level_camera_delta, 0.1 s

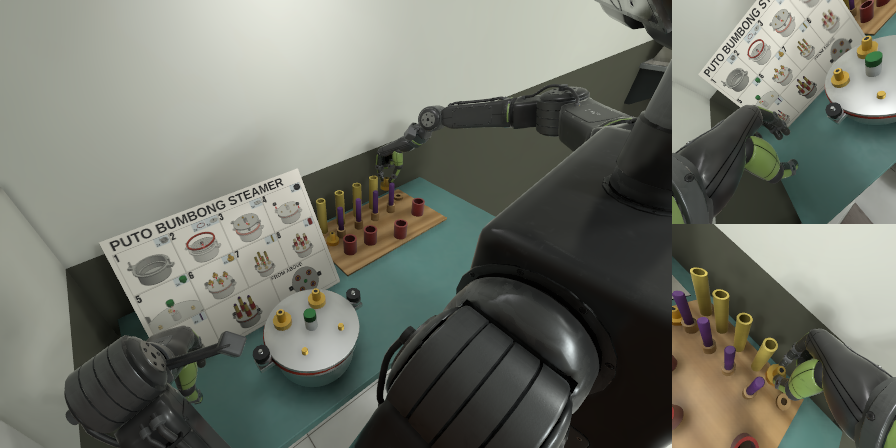R 126 545 908, -11 98 -16, -83 0 56, 4, tips 15 33 124, 16 60 125, 7 45 62, -10 42 56, -22 42 51. L -245 497 261, 0 100 0, 35 0 -94, 41, tips 15 -19 124, 23 -75 125, 6 -75 125, -10 -40 66, -22 -39 60. Base. Camera 1470, -4 62 78, 100 6 0

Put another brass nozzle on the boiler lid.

R500480499500500500496t501510497i502492498m500500500r500500500l501499501 L500500500500500500501t500500500i500501500m500500500r500500500l500501500 B500500500
